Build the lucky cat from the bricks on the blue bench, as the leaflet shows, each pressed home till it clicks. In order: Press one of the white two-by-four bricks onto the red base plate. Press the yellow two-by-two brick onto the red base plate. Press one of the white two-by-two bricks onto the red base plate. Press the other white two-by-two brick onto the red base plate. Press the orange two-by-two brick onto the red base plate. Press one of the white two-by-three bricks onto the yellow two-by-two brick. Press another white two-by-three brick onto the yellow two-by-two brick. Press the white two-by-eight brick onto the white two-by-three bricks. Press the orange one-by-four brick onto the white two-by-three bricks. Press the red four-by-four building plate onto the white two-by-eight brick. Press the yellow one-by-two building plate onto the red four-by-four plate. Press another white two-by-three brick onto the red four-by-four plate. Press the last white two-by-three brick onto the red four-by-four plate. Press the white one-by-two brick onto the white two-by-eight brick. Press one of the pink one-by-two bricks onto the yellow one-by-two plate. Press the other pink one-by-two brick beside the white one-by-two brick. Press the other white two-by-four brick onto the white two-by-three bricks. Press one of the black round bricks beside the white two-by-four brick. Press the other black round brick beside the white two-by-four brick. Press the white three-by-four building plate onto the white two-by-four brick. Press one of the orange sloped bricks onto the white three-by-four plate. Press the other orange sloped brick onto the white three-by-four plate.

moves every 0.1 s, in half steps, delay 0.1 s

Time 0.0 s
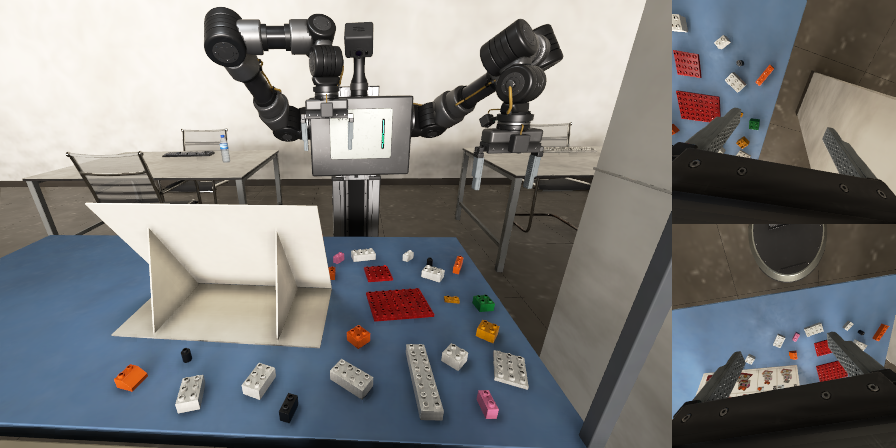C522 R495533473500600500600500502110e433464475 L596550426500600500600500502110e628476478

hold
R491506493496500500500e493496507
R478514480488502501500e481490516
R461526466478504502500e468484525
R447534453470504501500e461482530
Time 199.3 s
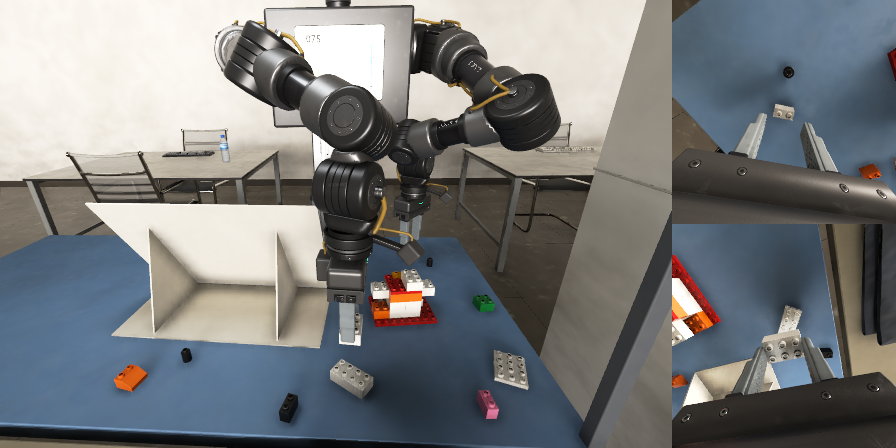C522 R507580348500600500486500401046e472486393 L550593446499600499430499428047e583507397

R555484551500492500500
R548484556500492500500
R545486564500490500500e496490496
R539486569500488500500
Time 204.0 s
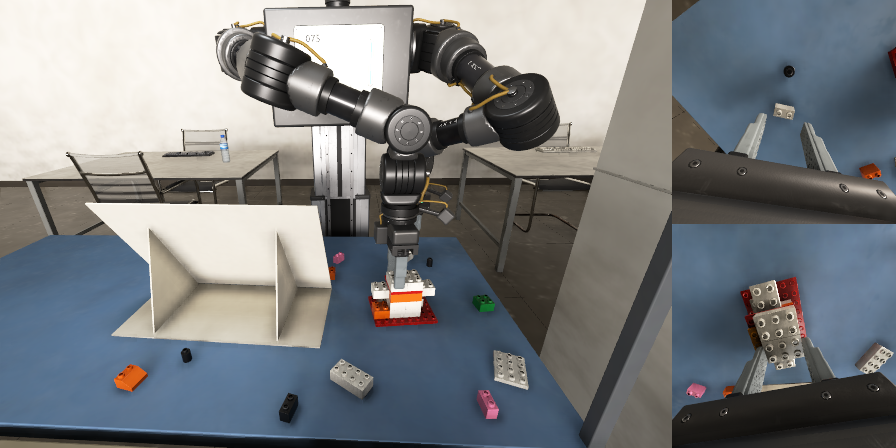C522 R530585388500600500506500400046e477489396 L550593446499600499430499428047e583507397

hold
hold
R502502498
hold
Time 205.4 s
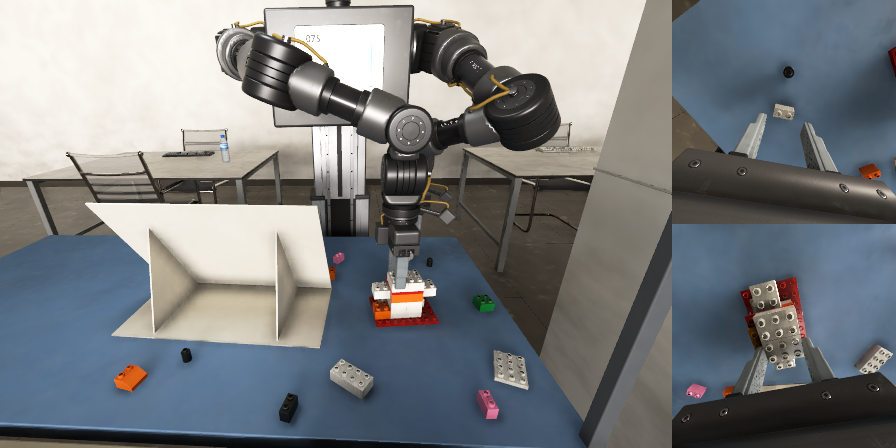C522 R530585387500600500506500400046e477489396 L550593446499600499430499428047e583507397

hold
hold
hold
R498488502
R495474507
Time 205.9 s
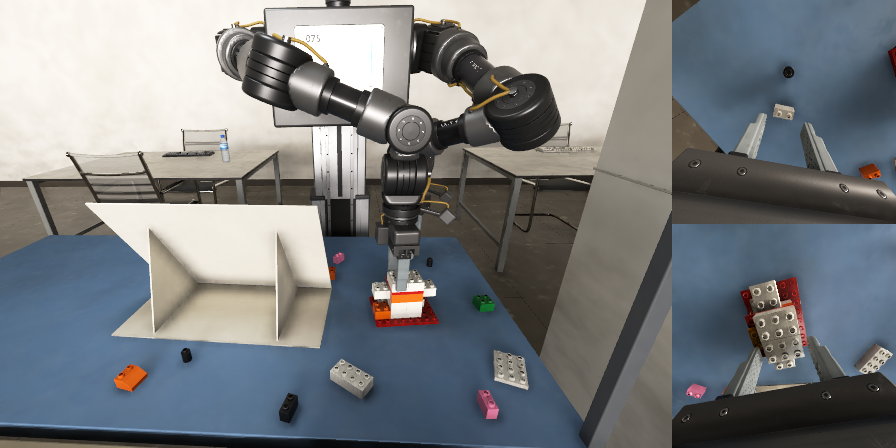C522 R530585387500600500506500400060e477489396 L550593446499600499430499428047e583507397

R486464521502506500500
R476462541502512498500
R464472558500516500500
R459484572500520500500e464484485
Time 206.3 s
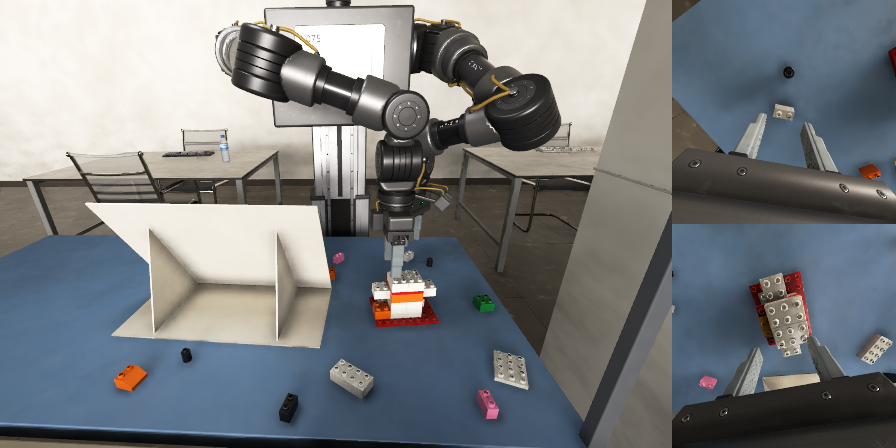C522 R526578393501600500500500400060e469485392 L550593446499600499430499428047e583507397

R460498578502524500500e473492491
R458508581502526500500
R461520576500526500500e488514499
R463528576500528500500e500512502
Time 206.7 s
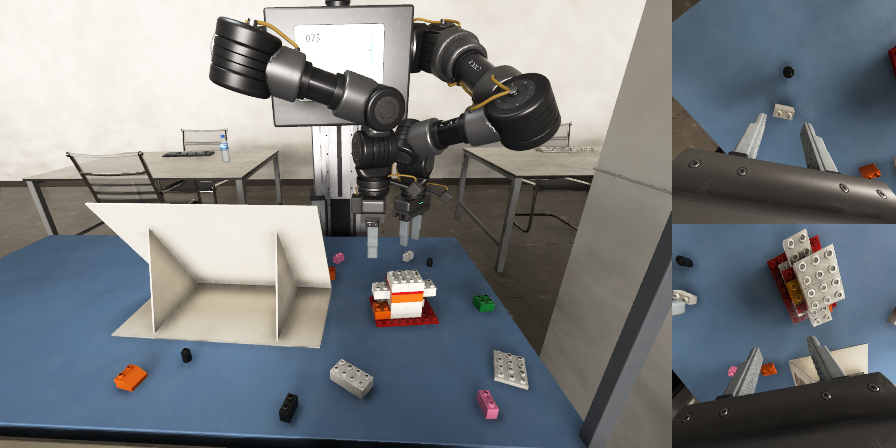C522 R519577407501600500485500401060e465485391 L550593446499600499430499428047e583507397

R463530578502528502500e504522504
R464532580502528502500
R464530580502528500500
R463528578500528500500
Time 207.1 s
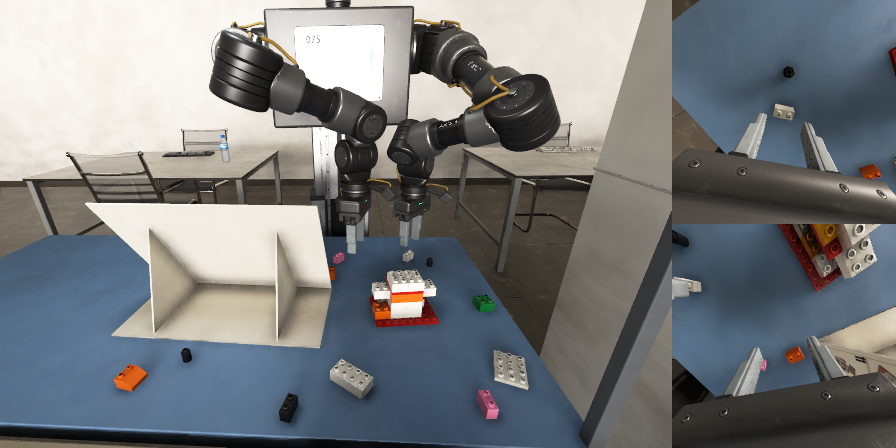C522 R510585426501600500463500407060e465492392 L550593446499600499431499428047e583507397

R463530578500528500500
R467528574500528500500
R474524559500524502500
R482518540500516502500
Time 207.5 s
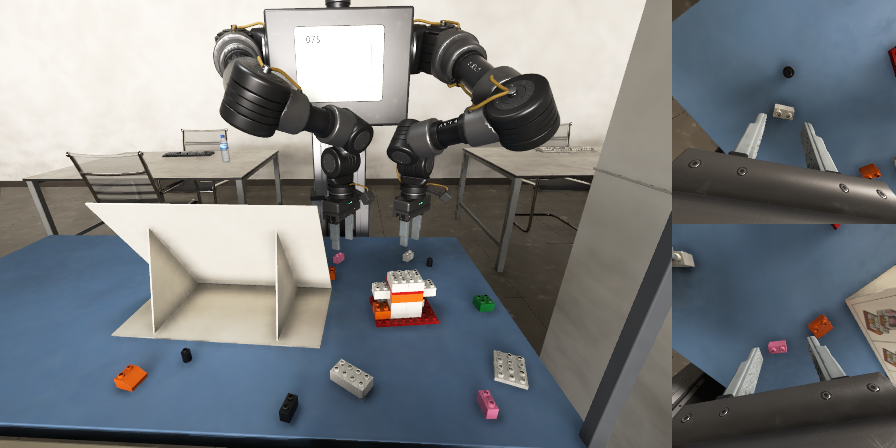C522 R503590440501600500447500416060e467500395 L550593446499600499430499428047e583507397

R490510521
hold
hold
hold
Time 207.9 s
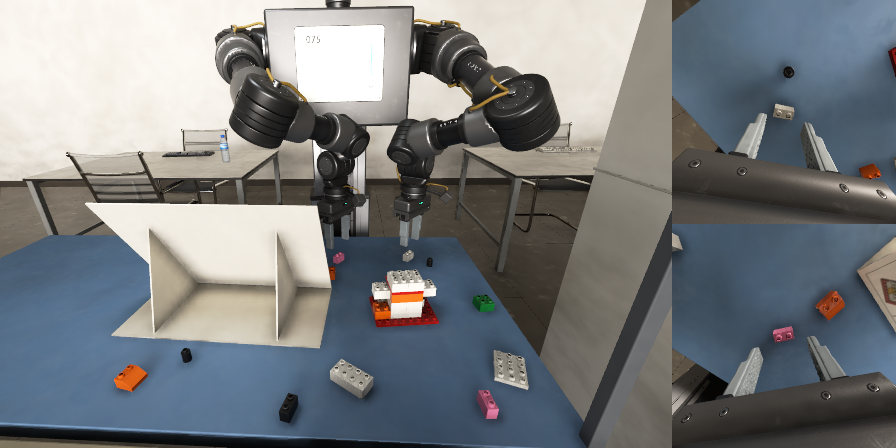C522 R500592445500600500441500420060e470504397 L550593446499600499430499428047e583507397

L500508500
L500518502502500498500
L498528502
L498532502
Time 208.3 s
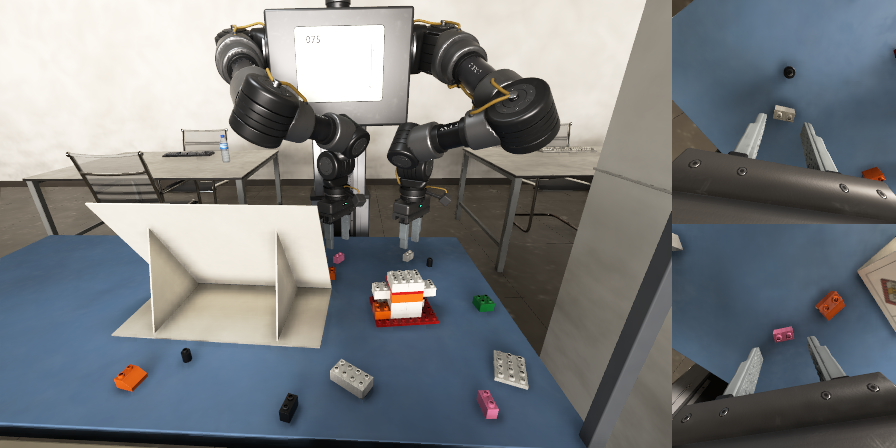C522 R501592445500600500441500419060e470504397 L550595446500600500430500428047e584509398

L500536500
L500536500
L500528500
L500518500
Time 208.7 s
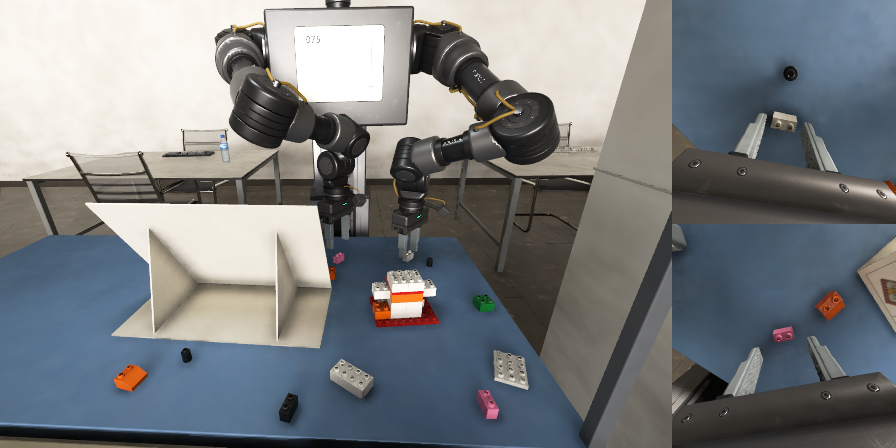C522 R501592445500600500441500419060e470504397 L550603446501600500430500428047e588515401

L500510500
hold
hold
hold
L500496500500500500460
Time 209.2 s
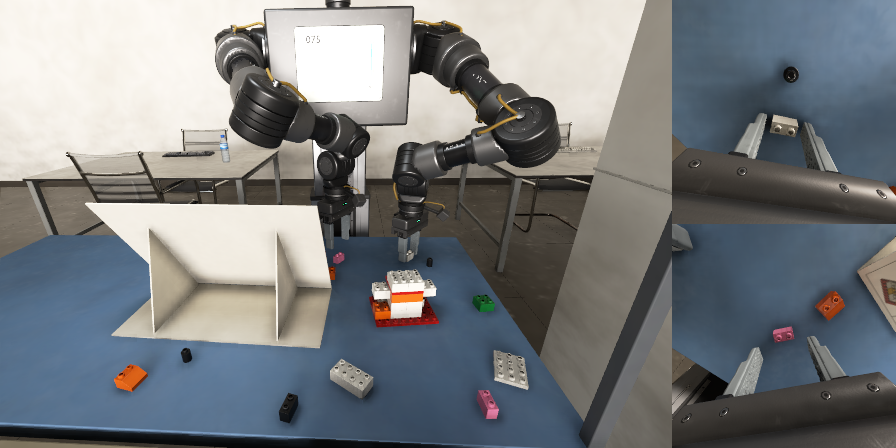C522 R501592445500600500441500419060e470504397 L550605446500600500430500428047e590516403

L500496500500500500460
L500496502500500500460
L500498502
L500500500500500500469
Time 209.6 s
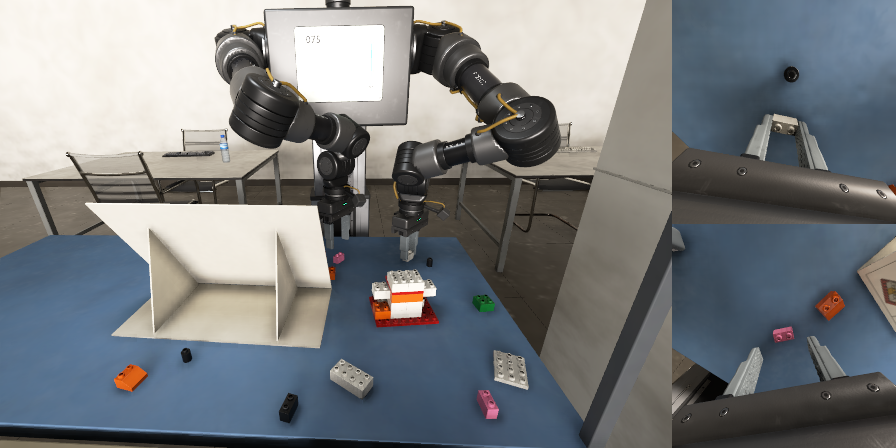C522 R501592445500600500441500419060e470504397 L550604446500600500431500428031e590516402

hold
hold
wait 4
L500484500
L500466498
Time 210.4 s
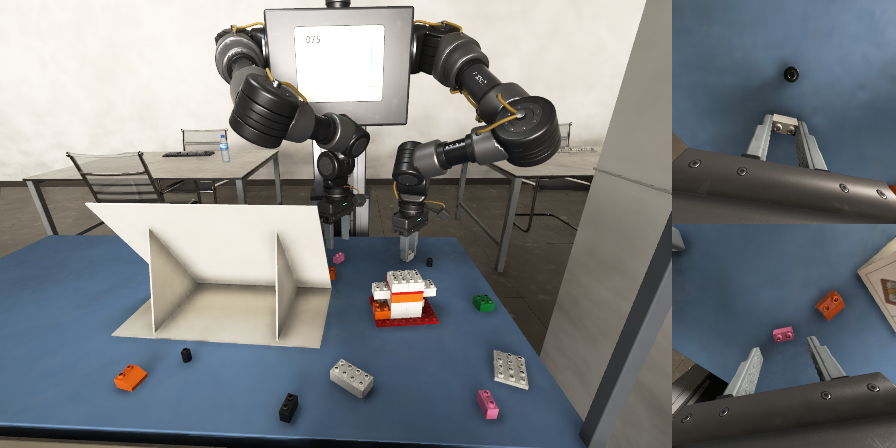C522 R501592445500600500441500419060e470504397 L550604446500600500431500428030e589515402

L499454490500496500500
L500452478500492500500
L504458457500482500500
L510468443502476500500
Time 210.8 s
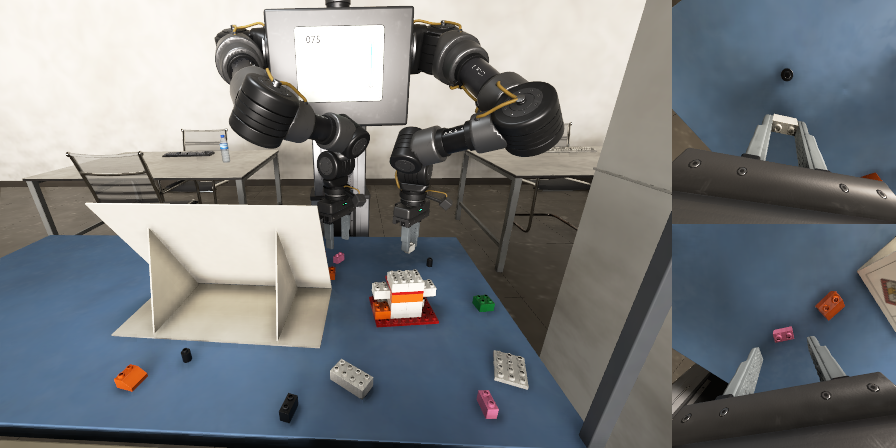C522 R500592445500600500441500419060e470504397 L550595444500600500433500426030e587509398

L514474436500472500500
L512474435500472500500
L505476433500472500500e540446500
L499480432500472500500e532452499
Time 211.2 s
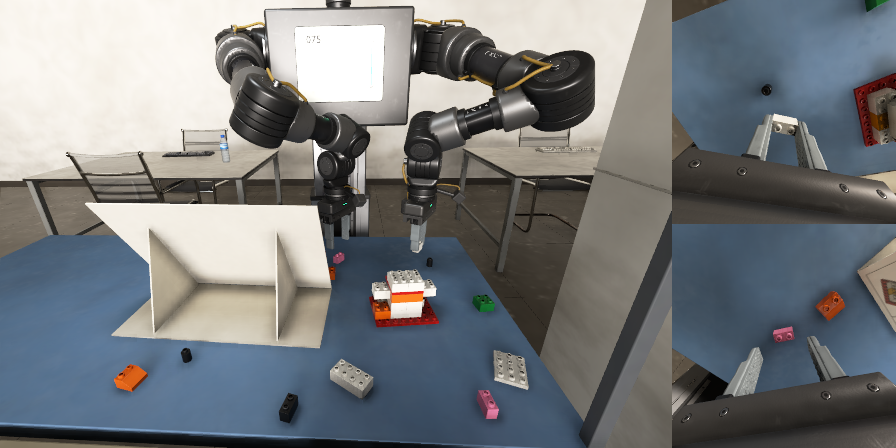C522 R501592445500600500441500419060e470504397 L552589431500600500448500415030e598497397

L495486432500470500500e522464500
L494492436500468500500e516476498
L494490434498468500500
L493490434498468500500
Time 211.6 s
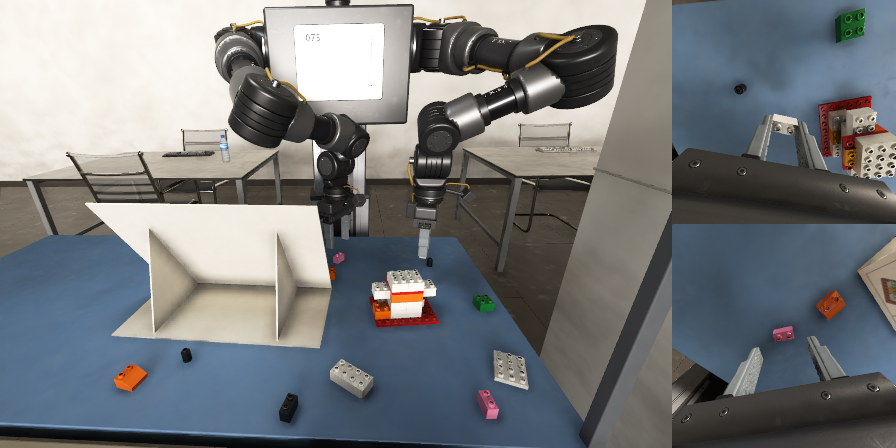C522 R500592445500600500441500419060e469504397 L552586417500600501468501405030e602489397

L492488435500468500500
L492490435500470500500
L489494431498472500500
L486500435498476500500
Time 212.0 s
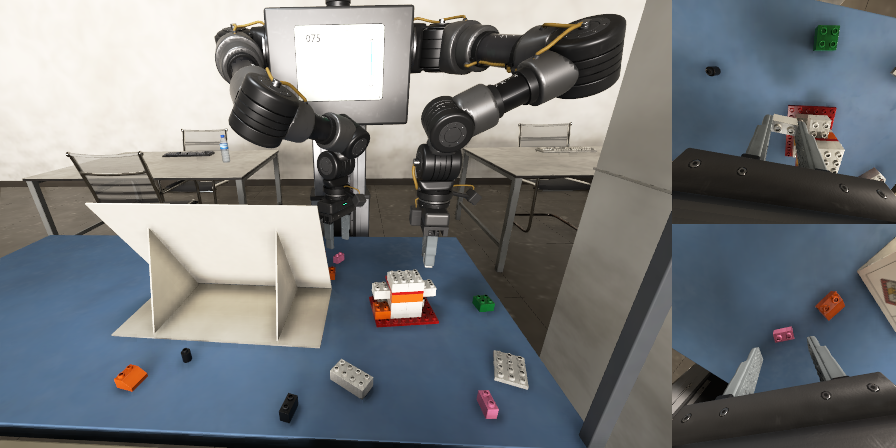C522 R501592445500600500441500419060e469504397 L550584401500600500493500400030e603485396

L487502449500482500500
L488502465500490500500
L492502483
L497500494498498500500e498494498
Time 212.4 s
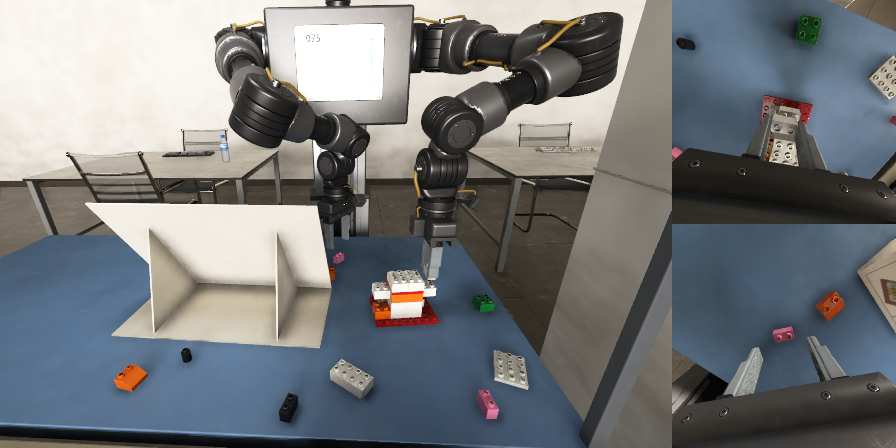C522 R501592445500600500441500419060e469504397 L548584391500600500504500400030e601485396

hold
L500500502500500500500
L500502502
R500500500 L502504500
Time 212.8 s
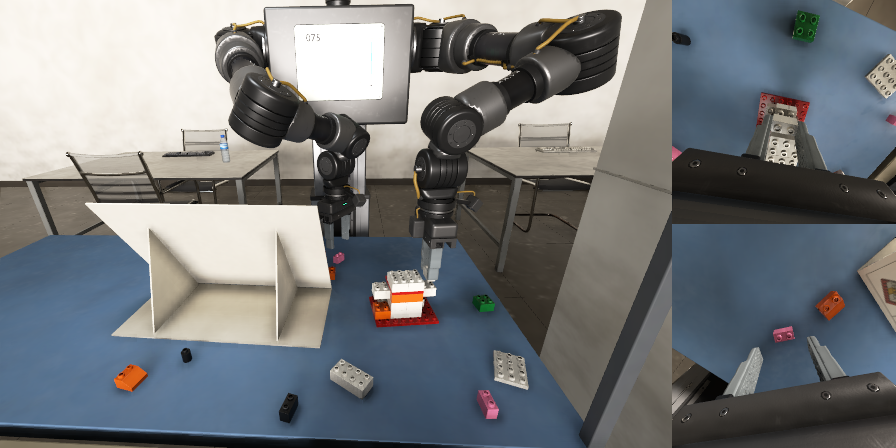C522 R501592445500600500441500419060e469504397 L547584391500600500505500400030e600485395

L504508498502498500500
L504512498
L502512500
L500508500
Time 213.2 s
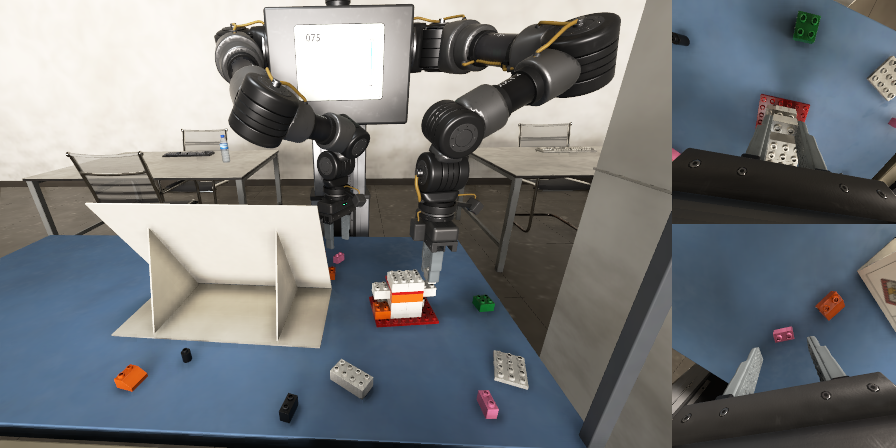C522 R501592445500600500441500419060e469504397 L548586390500600501506501400030e600486396

hold
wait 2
L500500500
L502502500
hold
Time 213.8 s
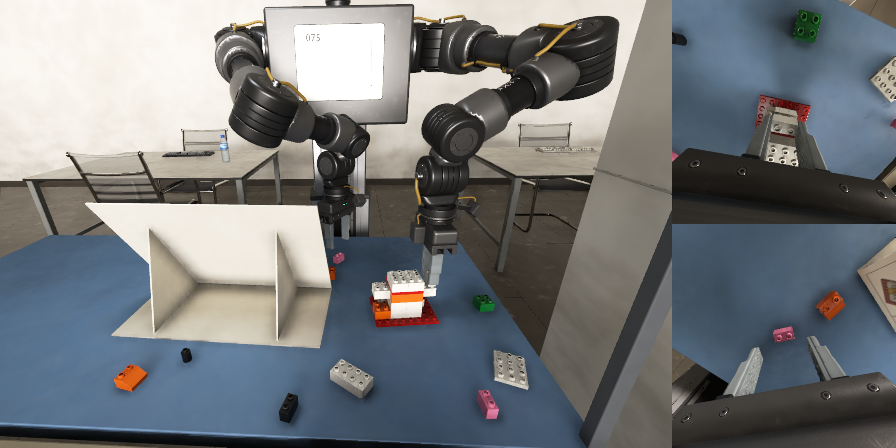C522 R501592445500600500441500419060e469504397 L548587390500600501506501400030e600487396

L502504500
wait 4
L502502500
L502500500
hold
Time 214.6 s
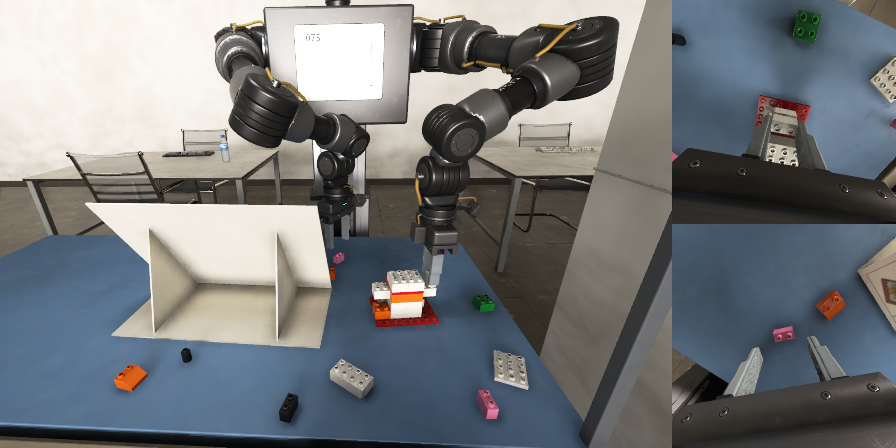C522 R501592445500600500441500419060e469504397 L548587390500600501506501400030e600487396

hold
L500500500
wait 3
L500502500
L500506500
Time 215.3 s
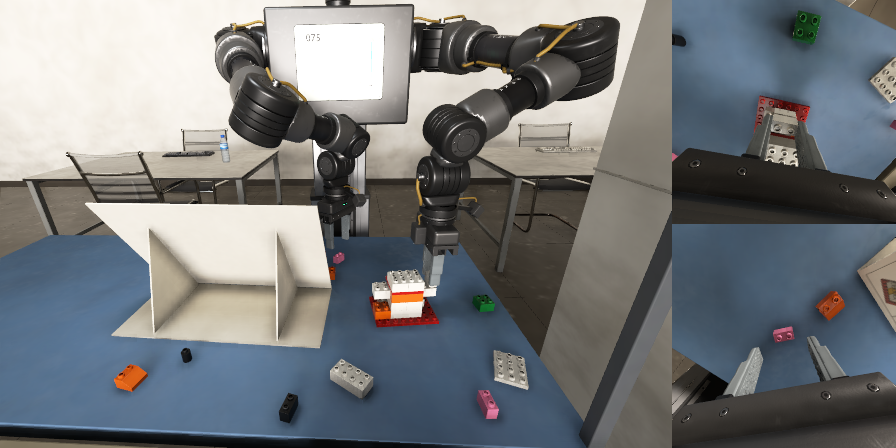C522 R501592445500600500441500419060e469504397 L548587390500600501506501400030e600487396

L500510500
L500512500
hold
L500508500
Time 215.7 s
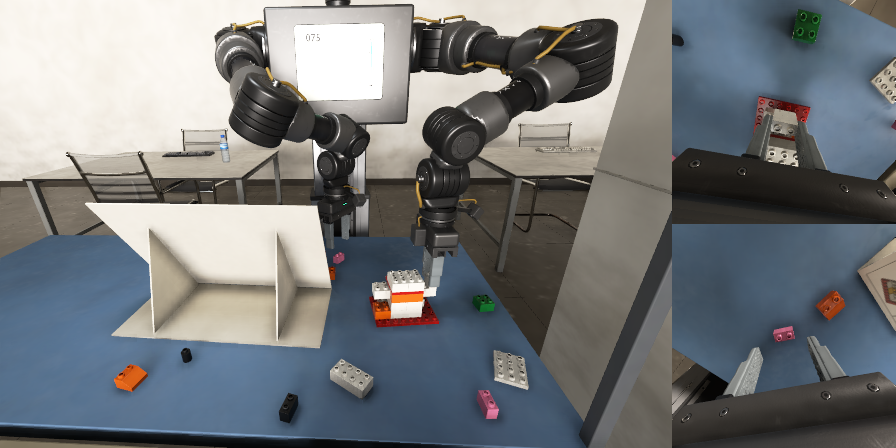C522 R501592445500600500441500419060e469504397 L548588390500600501506501400030e600487396

hold
hold
L500500498
hold
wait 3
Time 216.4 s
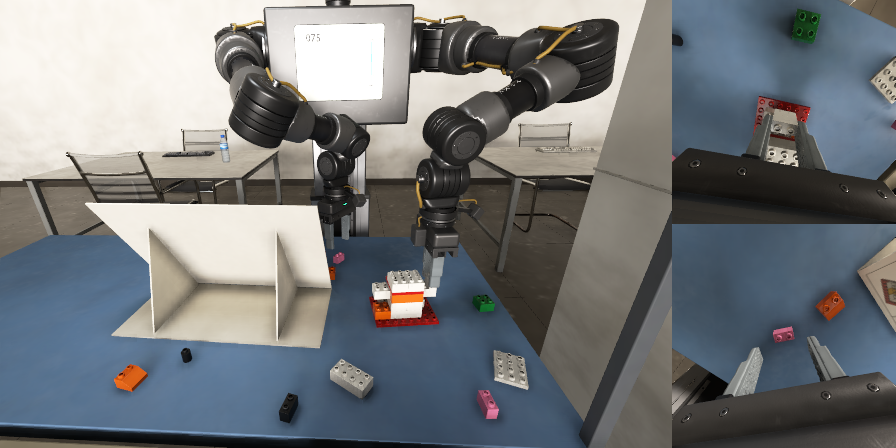C522 R501592445500600500441500419060e469504397 L548588390500600501506501400030e600487396

L500500502500500500516
hold
hold
hold
hold
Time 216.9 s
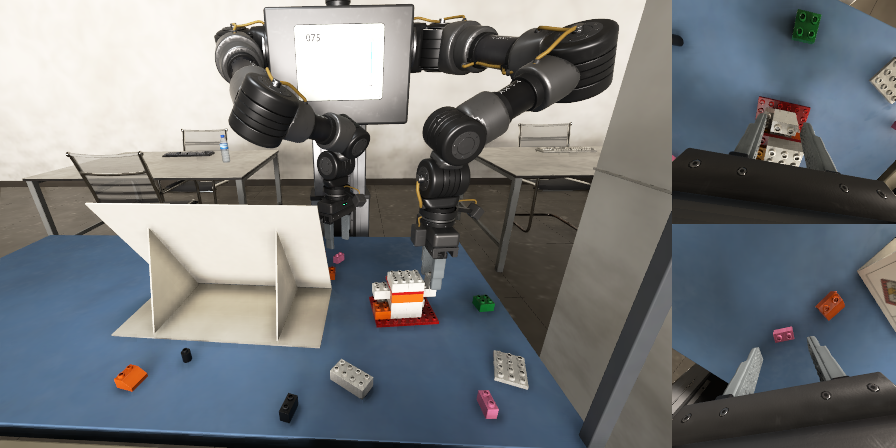C522 R501592445500600500441500419060e469504397 L549588390500600501506501400046e600487396

hold
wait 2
R498504500 L500486500
R496508502500502500500 L502472500
R496512500 L519462492
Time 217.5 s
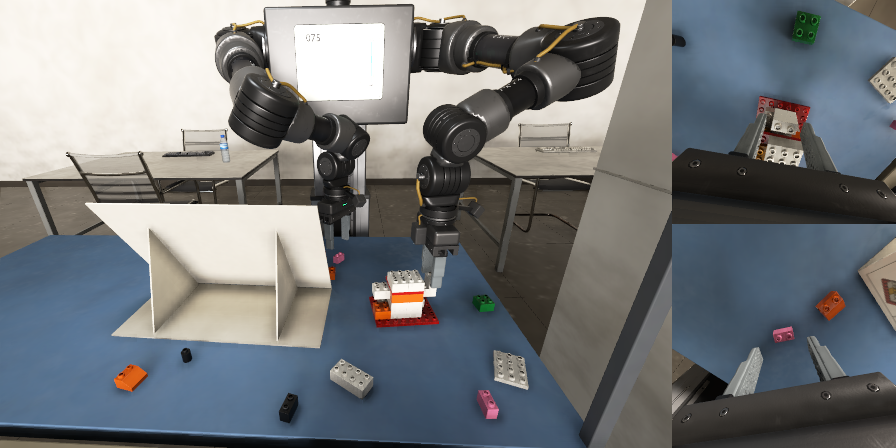C522 R500593445500600500440500420060e469504398 L549585390500600501506501400046e601486396

R498516500 L539458484
R500516500 L556462476500502500500
R502514500 L566470471498504500500
R502516498 L573478469
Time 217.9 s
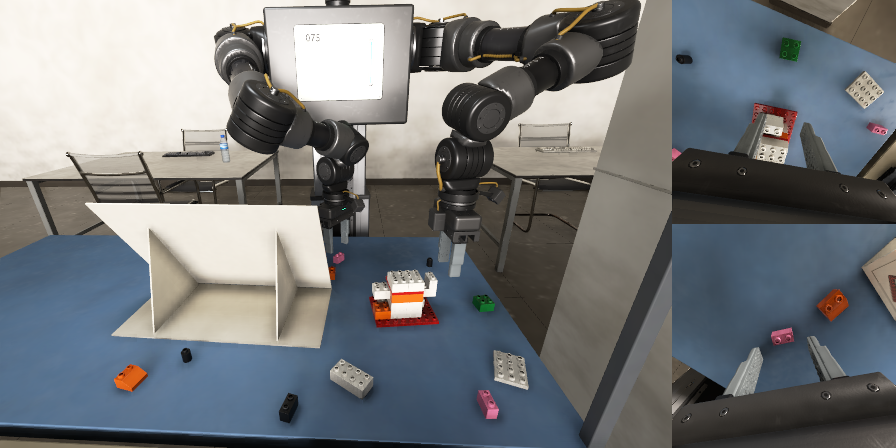C522 R500596445500600500440500420060e468507398 L559578386500600500504500400046e611479399

R500518498502502500500 L573484465e549474523
R500518500 L571490465
R500516500 L569492465500502500500
R498516500 L569492463
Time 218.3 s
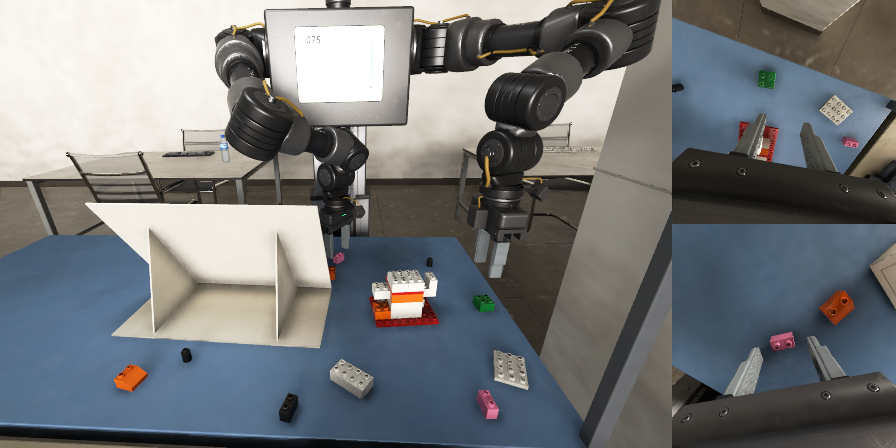C522 R500600445500600501439501420060e467509398 L573575379500600500504500400046e618475403

R498518500 L570494461
R500518500 L571494463
R500516500 L567492465500502498500
R498512500 L556494472
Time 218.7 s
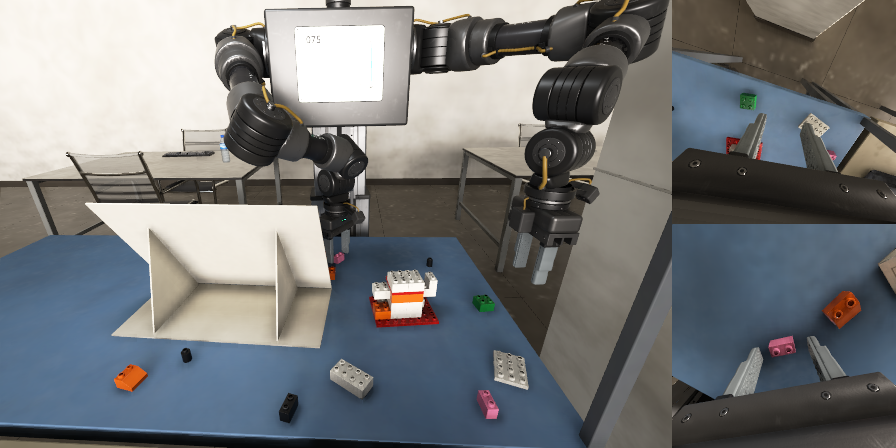C522 R500603445500600501439501420060e465512399 L588574372499600500503500400046e625474408

R500508500 L538496482
R500504500 L519498492
hold
hold
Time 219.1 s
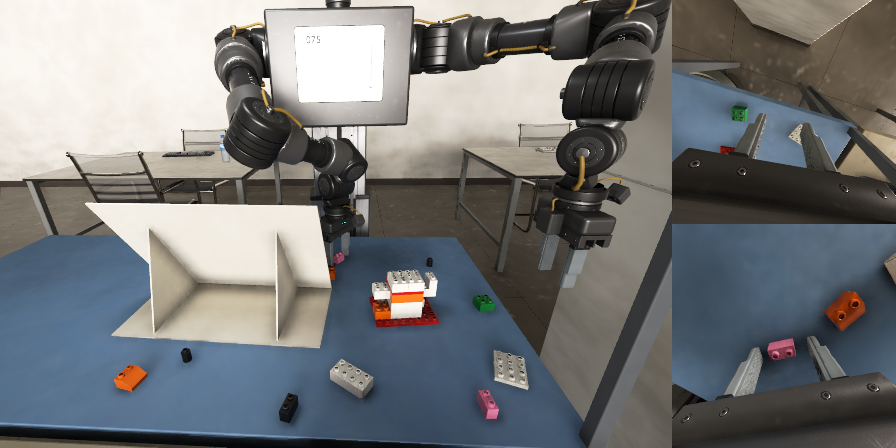C522 R500605445500600501439501420060e465514400 L595573368500600500502500400046e628473410

R500500500
hold
hold
R500500500500500500460
R500500500500500500460
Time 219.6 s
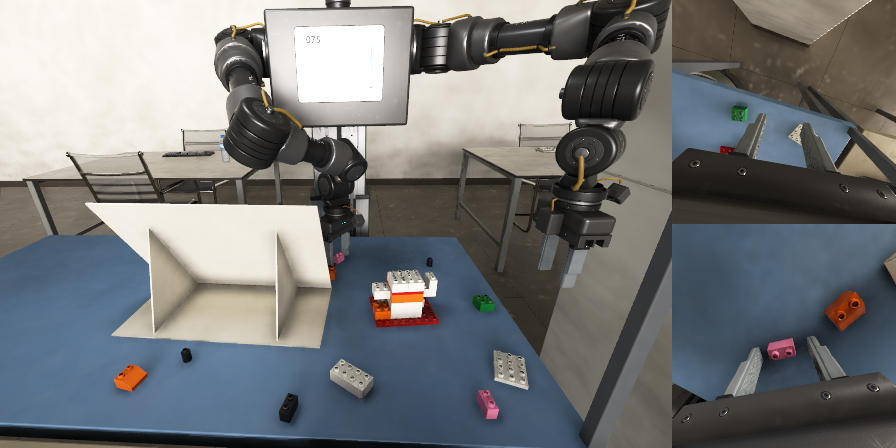C522 R500605445500600501439501420060e465514400 L595573368500600500502500400046e628473409

R500500500500500500460
R500500500500500500460
hold
hold
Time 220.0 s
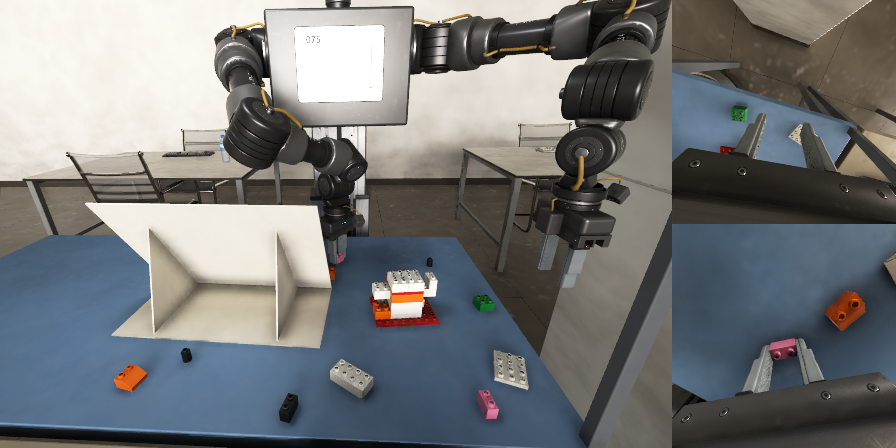C522 R500605445500600501439501420031e465514400 L595573368500600500502500400046e628473409

hold
L500500500
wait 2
R498480502 L483500492500500500506e485496489
R498458500 L466498481e470496479
R499438492498506500500 L447496473e457498472
R498428482498512500500e520426478 L437496468e446502465
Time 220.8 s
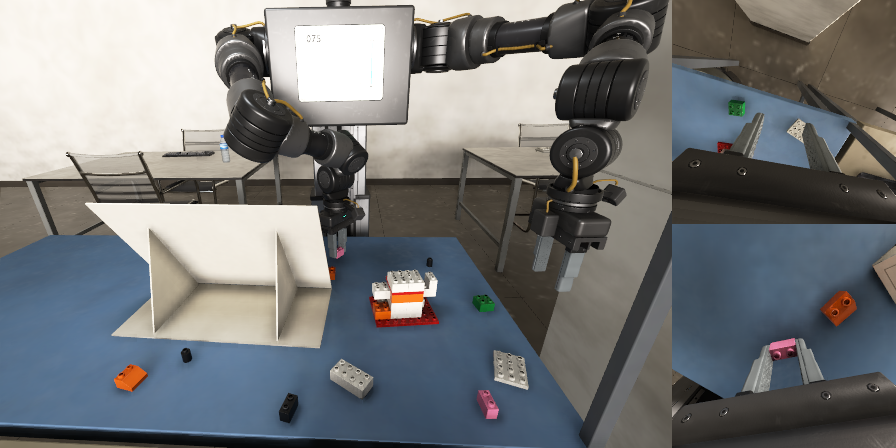C522 R500597444501600500438500421031e466508398 L589573365500600500502500400052e622473405

R499422474500516500500e519404472 L430496465e438502464
R501426470500520502500e506410475 L434496464
R503432466500524502500e492426479 L436498466
R504434463500528500500e492418483 L434498464
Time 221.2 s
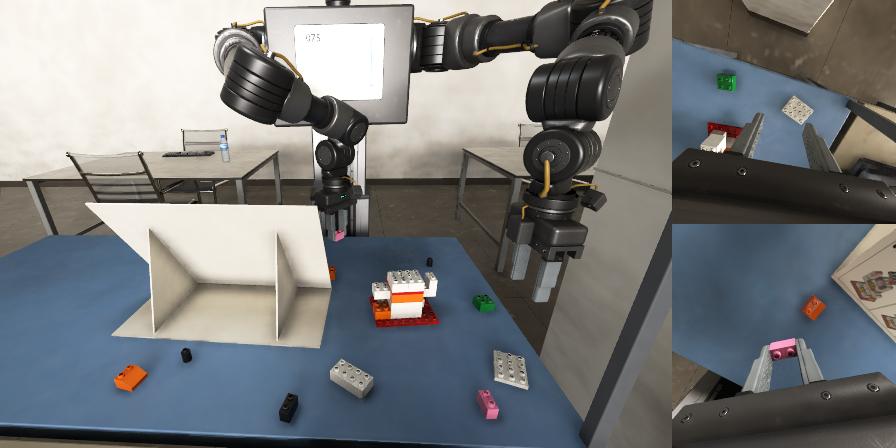C522 R500583439500600500429500429031e469493394 L576572358500600500502500400052e612473400

R505442465500530500500e494416484 L442502460
R507444465500530500500e491424489 L447498449
R507450465500530500500 L456498440
R509450465500532500500 L459498434
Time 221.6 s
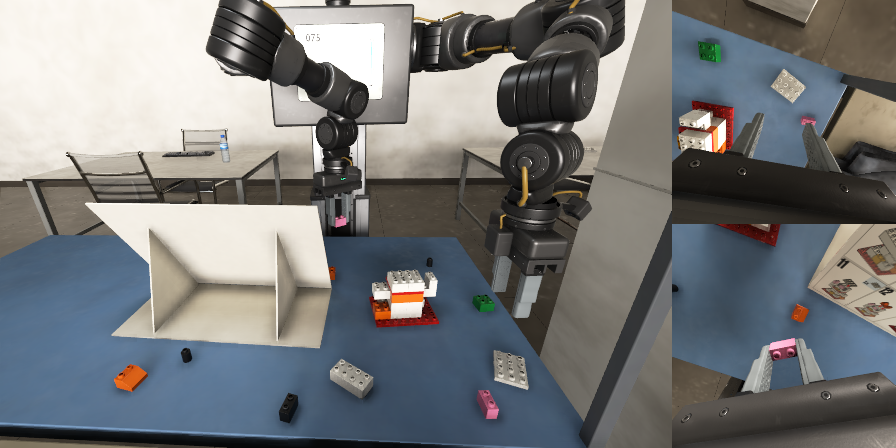C522 R502571432500600499416500446031e467477391 L564572348500600500502500400052e598474393

R507450465500532500500 L461500430
R507452467500530500500 L461500433
R505462473500524500500 L471500449
R504472481500518500500 L481498466
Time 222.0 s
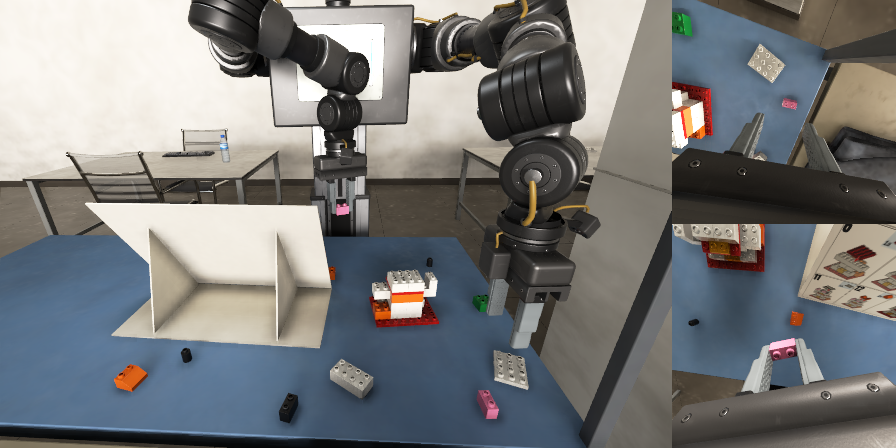C522 R503560424500600499405500468031e462465389 L556572333500600500502500400052e571480389

R503486492500510500500 L492498483
L499500494
hold
hold
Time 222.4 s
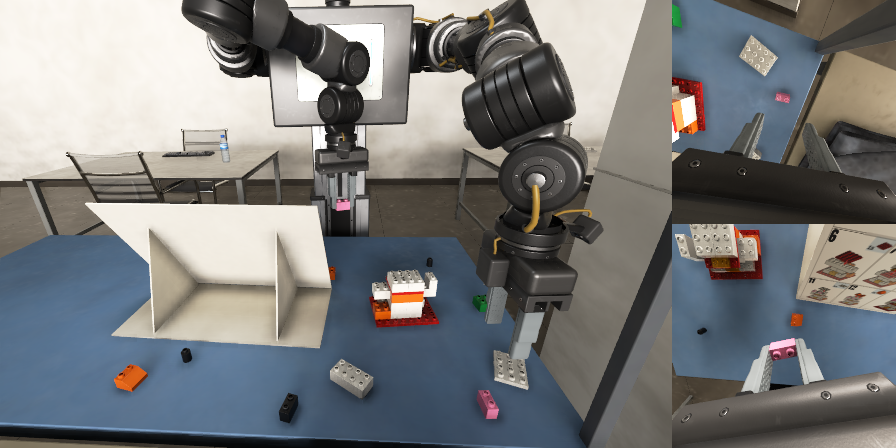C522 R504558423500600499404500473031e461463389 L555572331500600500502500400052e565482390

hold
R498510500e500506500 L498508500e500508500
R500524500e500522500 L500524500e500524500
R502540500e500540500 L500542500e500540500
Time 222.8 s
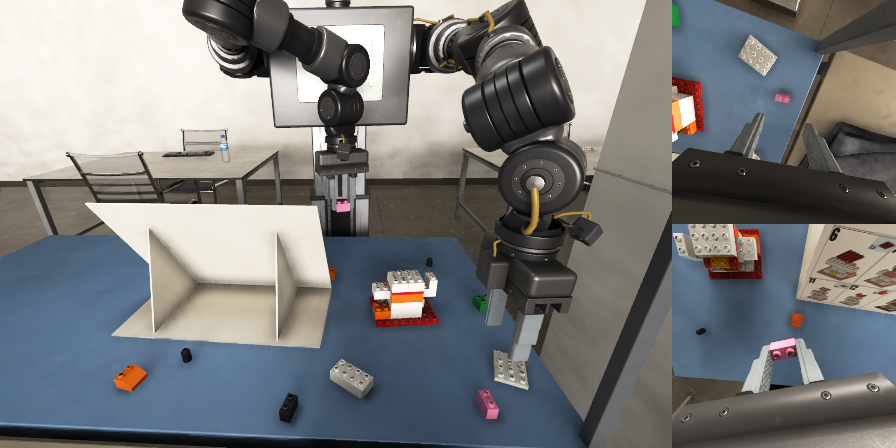C522 R504561423500600499404500472031e461466389 L555574331500600500502500400052e565484390

R502550500e500552500 L500552498500500502500e498550500
R500554500e500554500 L500554498e496554500
R498550500e500550500 L500550500e496550500
R498542502e500542500 L500540502e498542500
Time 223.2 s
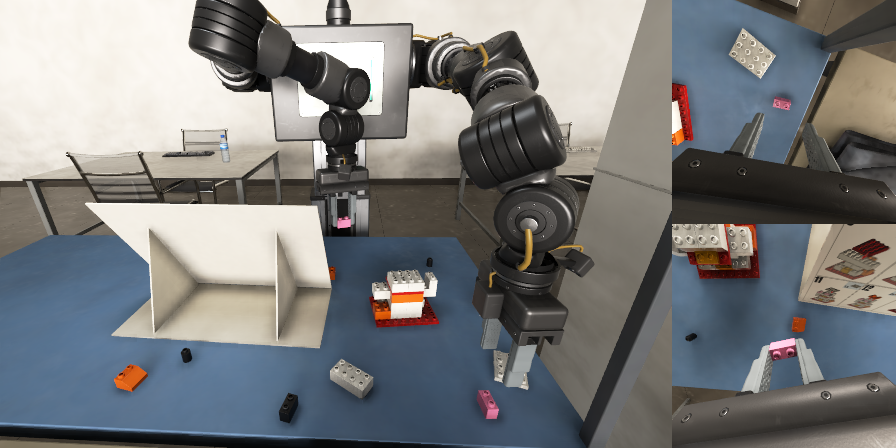C522 R504570423500600499404500473031e461474389 L555584331499600500502500400052e565492390

R500534502e500534500 L500532502e502534500
R500522502e500522500 L500522502e508522497
L500508500e506510497
Le502500500
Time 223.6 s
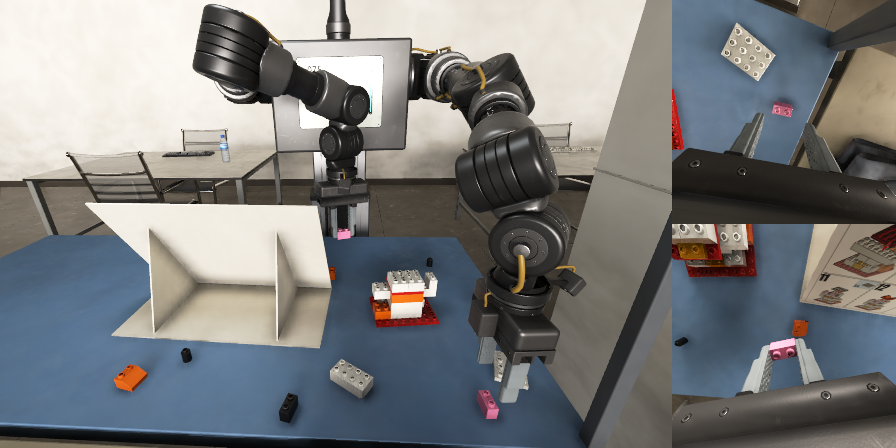C522 R504576423500600499404500472031e461481389 L555591331500600500502500400052e565500390

hold
R500500500
hold
L500506500
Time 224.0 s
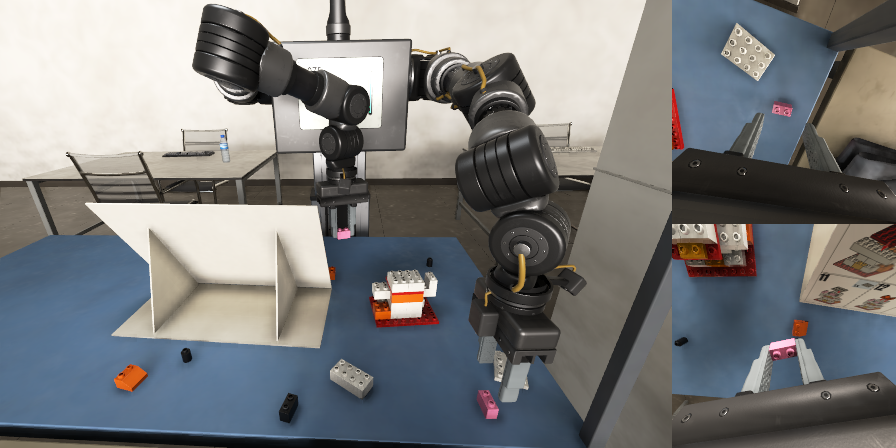C522 R504576423500600499404500472031e461481389 L555590331499600500502500400052e566500390

L500512502
L498520502
L498528502500502498500
L498534504
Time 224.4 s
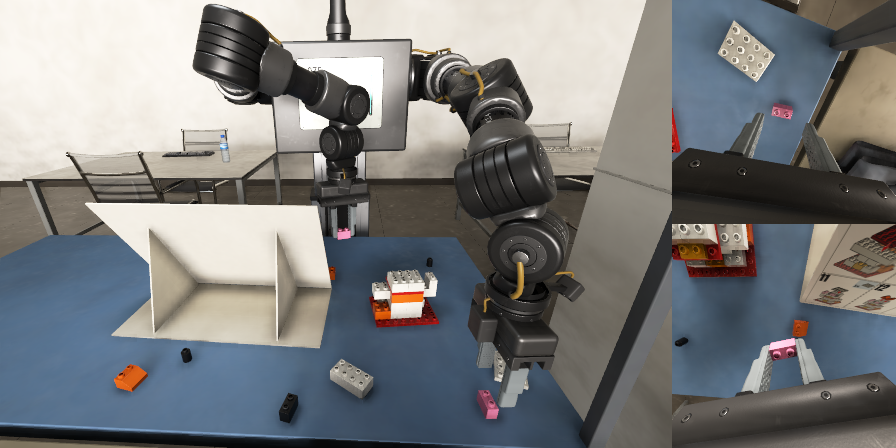C522 R504576423500600499404500472031e461481389 L555593331499600500502500400052e565502390

L498534502
L500534502
L500534504
L500530502
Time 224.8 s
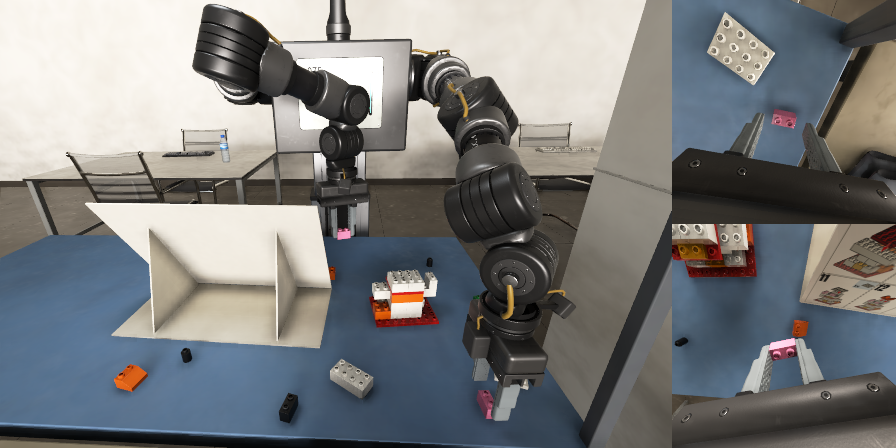C522 R504576423500600499404500472031e461481389 L555601332500600500501500400052e561508391

L500522500
L498514498
hold
hold
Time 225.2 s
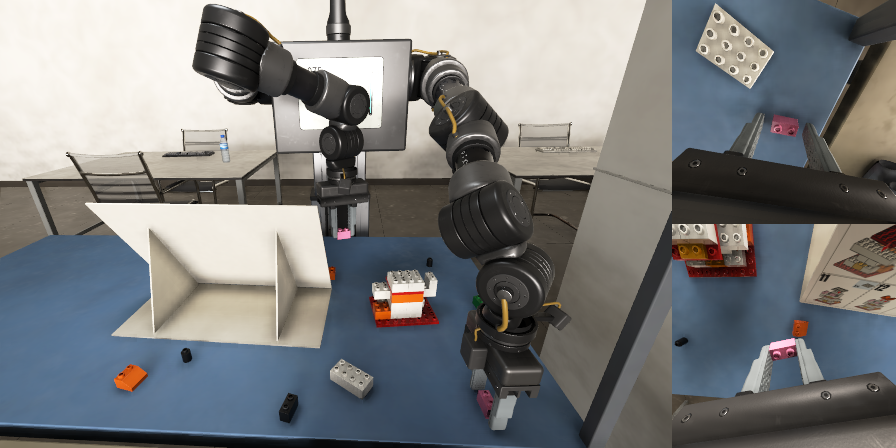C522 R504576423500600499404500472031e461481389 L554605332500600500501500400052e558513393

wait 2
L502498500500500500460
L502496500500500500460
L502496500500500500460
hold
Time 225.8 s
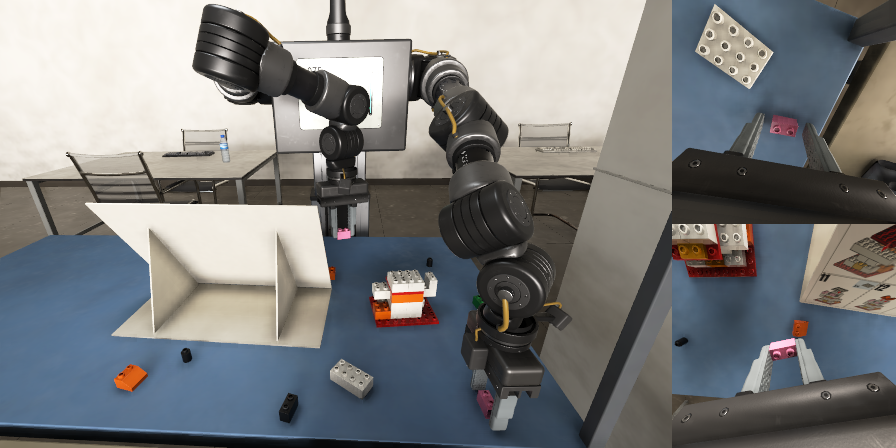C522 R504576423500600499404500472031e461481389 L555604332500600500501500400051e558513393

L500500502500500500463
hold
hold
L500500500
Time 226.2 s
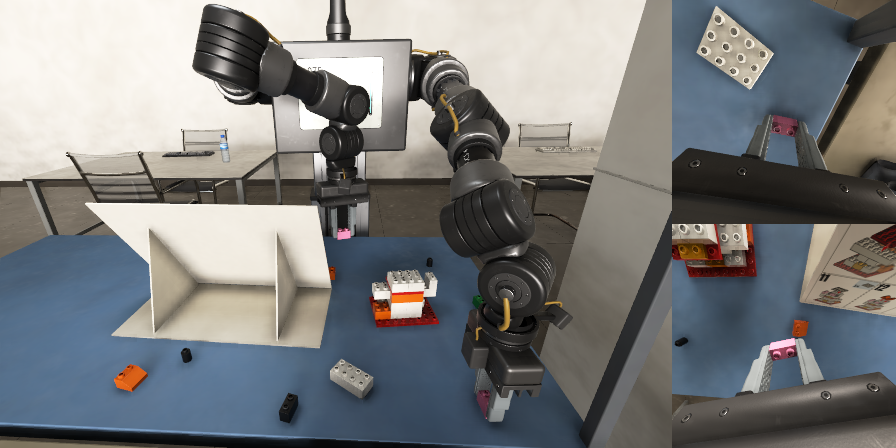C522 R504576423500600499404500472031e461481389 L555604332500600500501500400030e559513392

hold
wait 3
L500480500
L502458500
L502434504
